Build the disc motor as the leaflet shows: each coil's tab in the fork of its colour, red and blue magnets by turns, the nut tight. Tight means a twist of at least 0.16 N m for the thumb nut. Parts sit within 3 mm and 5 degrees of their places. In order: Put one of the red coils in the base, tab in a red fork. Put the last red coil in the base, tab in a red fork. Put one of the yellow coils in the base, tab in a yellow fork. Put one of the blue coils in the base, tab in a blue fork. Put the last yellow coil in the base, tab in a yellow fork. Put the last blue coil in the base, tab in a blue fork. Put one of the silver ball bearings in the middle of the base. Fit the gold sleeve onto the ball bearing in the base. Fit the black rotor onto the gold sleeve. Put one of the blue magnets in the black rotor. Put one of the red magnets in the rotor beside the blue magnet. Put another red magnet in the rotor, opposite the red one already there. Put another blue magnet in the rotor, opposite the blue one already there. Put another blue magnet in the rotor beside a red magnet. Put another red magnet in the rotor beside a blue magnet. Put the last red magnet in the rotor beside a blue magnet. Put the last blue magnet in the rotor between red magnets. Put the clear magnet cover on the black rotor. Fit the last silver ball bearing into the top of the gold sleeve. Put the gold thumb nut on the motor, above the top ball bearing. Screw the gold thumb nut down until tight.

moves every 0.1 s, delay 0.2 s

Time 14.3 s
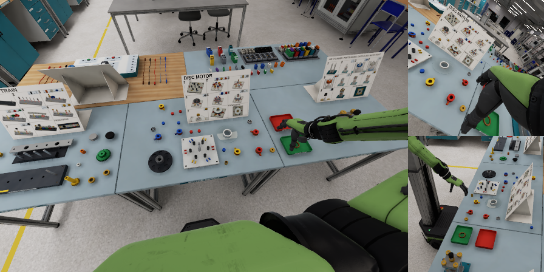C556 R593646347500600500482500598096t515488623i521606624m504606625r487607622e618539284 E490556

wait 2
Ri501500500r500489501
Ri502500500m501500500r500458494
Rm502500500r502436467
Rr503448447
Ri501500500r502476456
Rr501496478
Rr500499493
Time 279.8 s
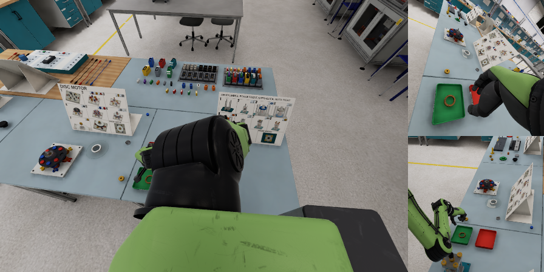C556 R438664321501600500425501566035t515522624i524572625m506572626r490540566e529610325 E414556

B534497421
B535497417
R501500501 B535497418
B535497419
B535497420
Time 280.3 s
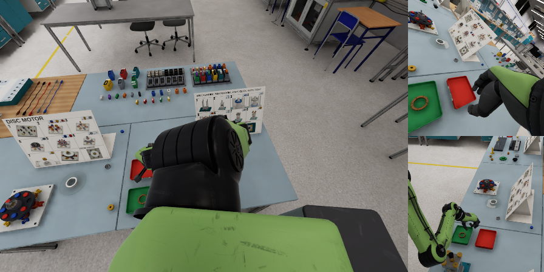C556 R438664321501600500425501566035t515522624i524572625m506572626r490540566e529610325 E414556

B533497425
B531497431
R500500500 B528497438
B524498447
B520498457
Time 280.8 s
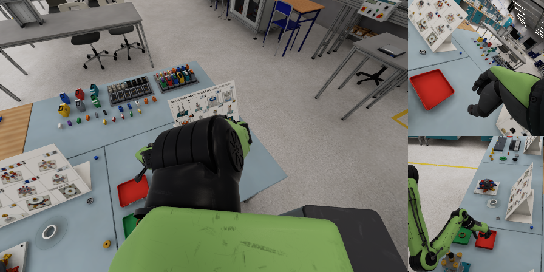C556 R439664321501600500425501566035t515522624i524572625m506572626r490540566e530610325 E414556

R500499499 B516498465
B512499475
B507499486
R499500499
hold
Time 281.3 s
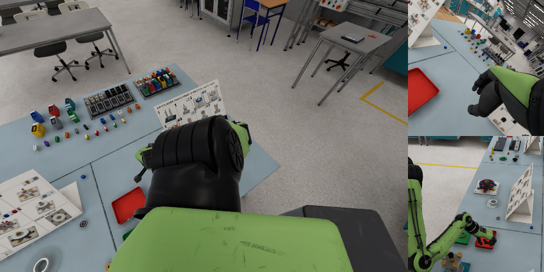C556 R438664321501600500425501566035t515522624i524572625m506572626r490540566e530610325 E414556

R501499500
hold
R500500500
hold
hold
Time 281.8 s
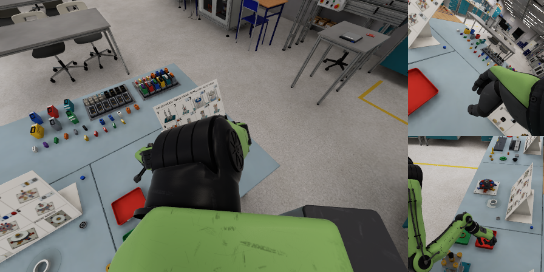C556 R438664321501600500425501566035t515522624i524572625m506572626r490540566e529610325 E414556

hold
E510500
E534500
E567500
E600500
E626500
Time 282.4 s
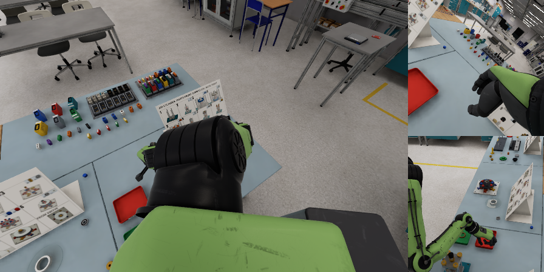C556 R445664325501600500430501571035t515522624i524572625m506572626r490540566e536610322 E418556

E641500
E644500
E634500
E611500
E579500
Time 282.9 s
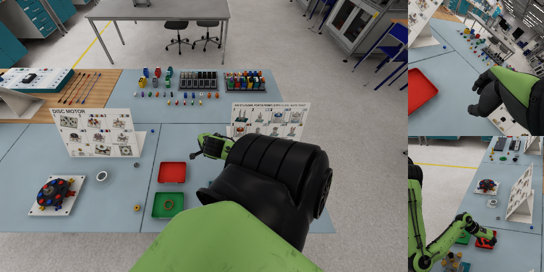C556 R517664340500600499492501600035t515522624i524572625m506572626r490540566e586610280 E458556

hold
hold
hold
hold
hold
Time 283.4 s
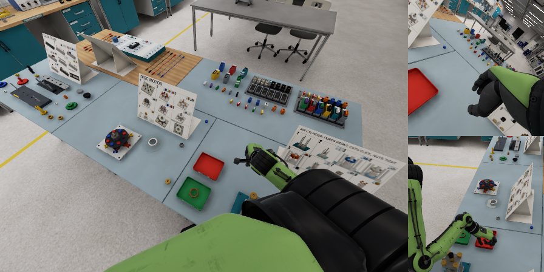C556 R553664328500600499526501597035t515522624i524572625m506572626r490540566e597610248 E478556

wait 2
R500502505
R501504510
R502506518501500499500
R503508526502500498500
R503510534502500498500
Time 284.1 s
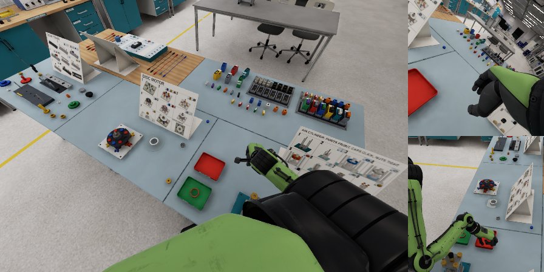C556 R553665331501600500526500596035t515522624i524572625m506572626r490540566e594613250 E478556

R502511540502501498500
R502510543
R501509544502500499500
R500508545502499499500
R499507545502499499500
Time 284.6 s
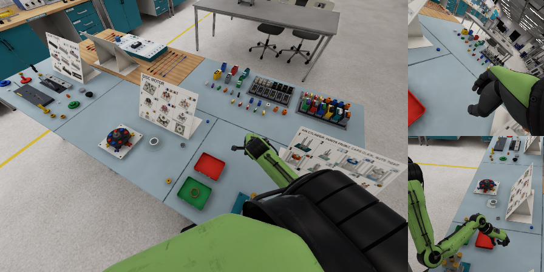C556 R554671351504600502527497596035t515522624i524572625m506572626r490540566e583620263 E478556

R497506544
R494504543501498500500
R490501542501497500500
R488499542501497500500
R485498541501497500500
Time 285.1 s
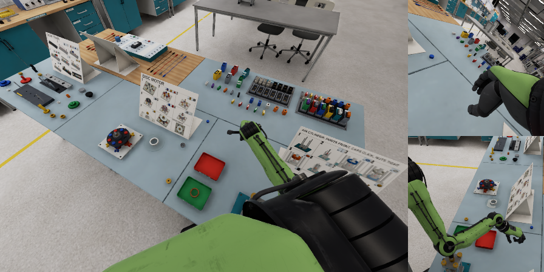C556 R552675375505600505525494597035t515522624i524572625m506572626r490540566e568623281 E478556

R482497540501496501500
R478496538501495501500
R475494535500495501500
R474490534500494501500
R472487533501494501500
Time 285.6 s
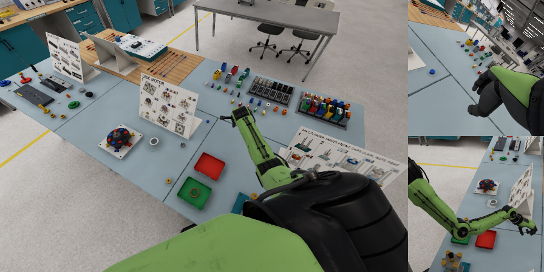C556 R541674397503600505517494598035t515522624i524572625m506572626r490540566e552617300 E478556

R471485530501493501500
R470483526501493500500
R470482523501493500500
R470482521501493500500
R472483518501493500500
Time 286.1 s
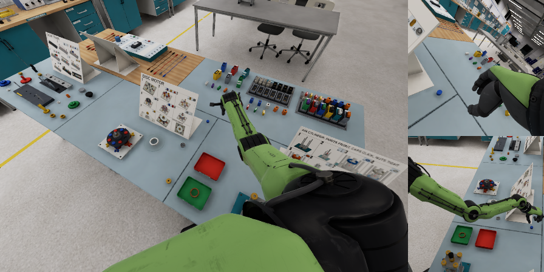C556 R526666413502600506505494600035t515522624i524572625m506572626r490540566e538605316 E478556

R475484514501494500500
R478486510501495500500
R481487508501495500500
R485489506501496500500
R488491504
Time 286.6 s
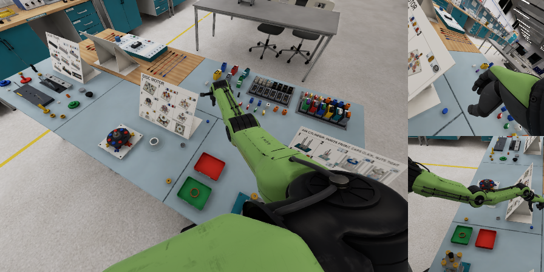C556 R512658421501600508493492599035t515522624i524572625m506572626r490540566e530594324 E478556

R493494503500498500500
R496497502
R498498501
hold
hold
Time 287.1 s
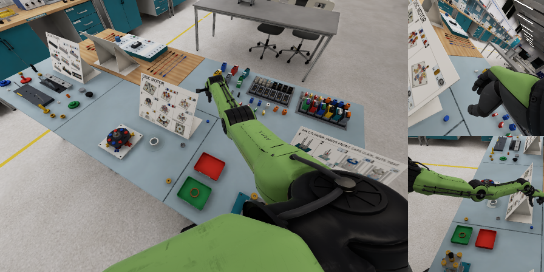C556 R507654423501600509489492599035t515522624i524572625m506572626r490540566e528591326 E478556

hold
R500503500e500503500
R500508500e500508500
R500513500e500514500
R500518500e500518500
R500524500e499518501
